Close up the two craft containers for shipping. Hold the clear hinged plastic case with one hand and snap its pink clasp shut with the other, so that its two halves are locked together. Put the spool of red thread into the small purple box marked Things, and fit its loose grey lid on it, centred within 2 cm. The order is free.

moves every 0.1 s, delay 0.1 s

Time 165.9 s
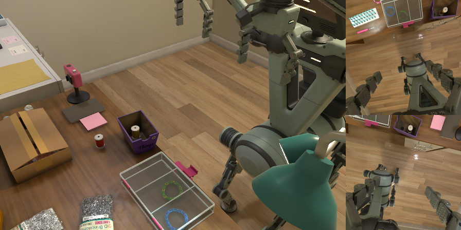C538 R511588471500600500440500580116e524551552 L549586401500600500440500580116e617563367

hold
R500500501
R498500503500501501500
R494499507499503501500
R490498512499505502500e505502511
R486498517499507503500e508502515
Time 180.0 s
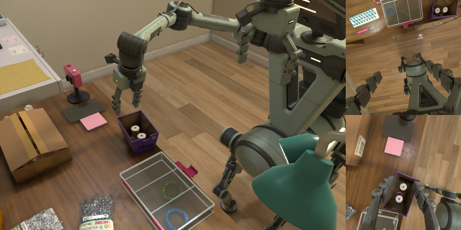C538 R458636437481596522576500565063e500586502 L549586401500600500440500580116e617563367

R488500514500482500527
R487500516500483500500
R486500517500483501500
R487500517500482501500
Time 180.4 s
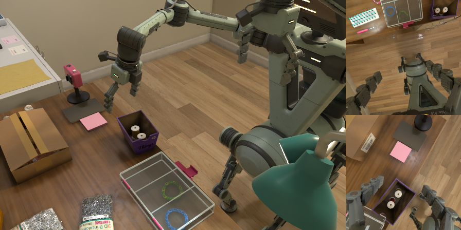C538 R453636443475596516555500583104e498587512 L549586401500600500440500580116e617563367

R487500517500482500500
R486501516500483500500
R486501516500483500500
R486501517501483500500
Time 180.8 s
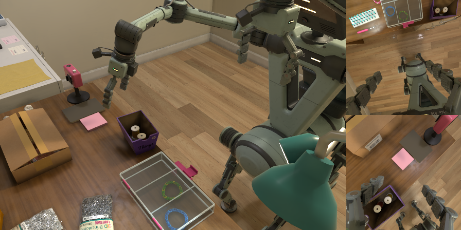C538 R447636450471595508530501595104e497588523 L549586401500600500440500580116e617563367

R486500517500483500500
R487500517500483500500
R487500517500482500500
R486500517500482500500
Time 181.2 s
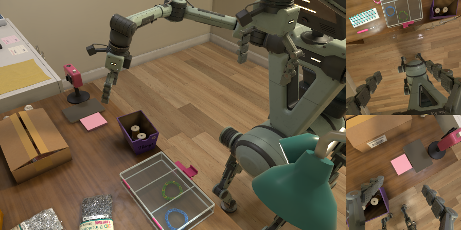C538 R441636458470595501503501600104e498590533 L549586401500600500440500580116e617563367

R486500517500483501500
R487500516500483501500
R489501513500483500500
R491501510500483500500
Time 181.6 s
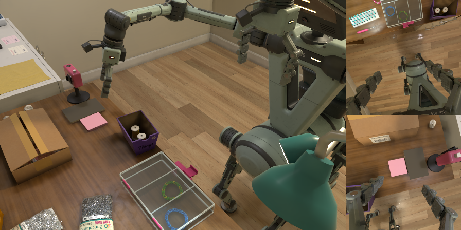C538 R435636465470595492476500597104e499593541 L549586401500600500440500580116e617563367

R494501507500483500500
R495501506500483501500
R493502509500484501500
R489505515500487500500
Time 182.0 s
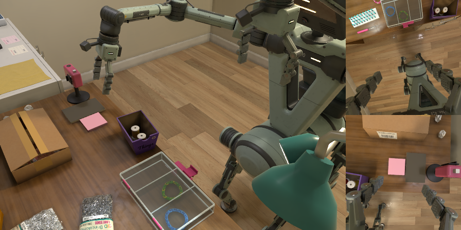C538 R431636469473595484451500587104e499595545 L549586401500600500440500580116e617563367

R482513523500493500500e502503508
R479521526
R483521521
R490517512
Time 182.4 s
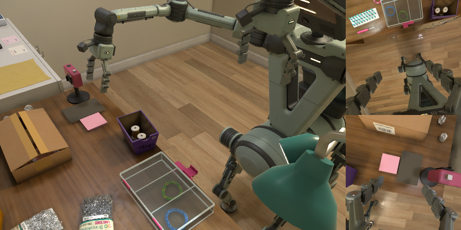C538 R424642478475595481440500580104e500597548 L549586401500600500440500580116e617563367

R496509505
hold
hold
hold
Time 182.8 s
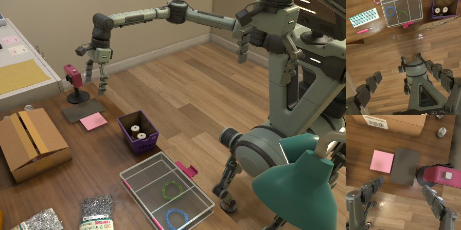C538 R422647481475595481440500580104e500599549 L549586401500600500440500580116e617563367

R500508500
R500518500
R500527500
R500530500
